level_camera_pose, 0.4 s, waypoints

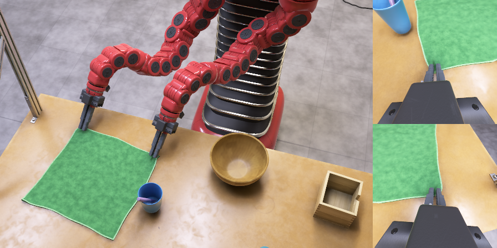R -391 1390 1008, -35 74 -57, -84 1 54, 6. L -122 1390 888, -36 74 -56, -84 0 54, 6. Camera 1409, 0 81 59, 100 0 0
R402848502465574443416501554006 L469847472464574444416500554006

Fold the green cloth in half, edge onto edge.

R402841503464575444416501554007 L470840473464574443415500553007
